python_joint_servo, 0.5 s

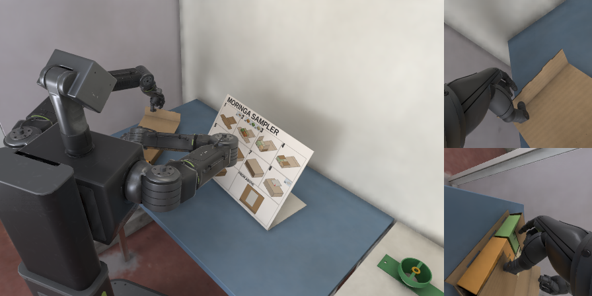R joints 76 17 -95 119 31 -59 12, 415 120 849, 59 3 -81, -4 100 1, 46, tips 10 1 104, 12 81 105, 5 37 63, -8 34 56, -18 33 50. L joints 93 20 -105 49 90 -58 27, 694 161 862, -21 2 -98, -97 9 21, 16, tips 14 -20 90, 14 -59 91, 5 -37 61, -8 -34 55, -18 -33 49. Torso joints 629. Base. Camera -468 -543 1709, 75 25 -62, 35 -94 4
right.servo_j([1.332, 0.292, -1.661, 2.079, 0.548, -1.021, 0.204])
right.gripper.move(0.046)
right.move_thumb(0.010, 0.001, 0.104)
right.move_index(0.012, 0.081, 0.105)
right.move_middle(0.005, 0.037, 0.063)
right.move_ring(-0.008, 0.034, 0.056)
right.move_little(-0.018, 0.033, 0.050)
left.servo_j([1.616, 0.345, -1.831, 0.852, 1.574, -1.020, 0.465])
left.gripper.move(0.016)
left.move_thumb(0.014, -0.020, 0.090)
left.move_index(0.014, -0.059, 0.091)
left.move_middle(0.005, -0.037, 0.061)
left.move_ring(-0.008, -0.034, 0.055)
left.move_little(-0.018, -0.033, 0.049)
torso.move(0.629)
base.move(0.000, 0.000, 0.000)

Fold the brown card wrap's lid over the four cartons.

right.servo_j([1.326, 0.294, -1.669, 2.063, 0.552, -1.012, 0.199])
right.gripper.move(0.031)
right.move_thumb(0.021, 0.007, 0.105)
right.move_index(0.016, 0.072, 0.106)
right.move_ring(-0.009, 0.034, 0.056)
left.servo_j([1.614, 0.347, -1.859, 0.861, 1.589, -0.998, 0.474])
left.gripper.move(0.009)
left.move_thumb(0.014, -0.024, 0.091)
left.move_index(0.015, -0.052, 0.092)
left.move_middle(0.005, -0.037, 0.062)
left.move_little(-0.018, -0.033, 0.050)
torso.move(0.626)
